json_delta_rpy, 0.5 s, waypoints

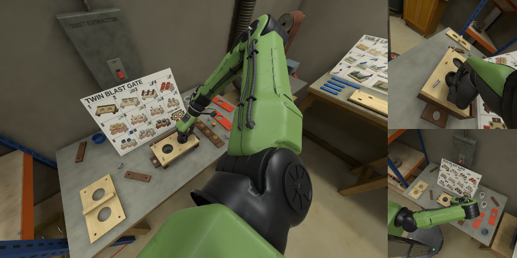R 385 -317 49, 1 5 -100, 20 98 5, 0, tips 18 37 106, 19 54 108, 6 44 65, -10 42 57. Base. Head -49 52. Camera 100 -57 603, 41 -47 -78, -75 -66 0

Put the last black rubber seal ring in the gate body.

{"arm": {"position": {"x": 0.5, "y": -0.6, "z": -3.6}, "thumb": {"thumb_x": 0.5, "thumb_y": 3.1, "thumb_z": -2.0}, "index": {"index_x": 0.6, "index_y": -3.5, "index_z": -2.1}, "middle": {"middle_x": 0.0, "middle_y": 0.1, "middle_z": 0.0}, "ring": {"ring_x": 0.0, "ring_y": 0.0, "ring_z": -0.1}}}
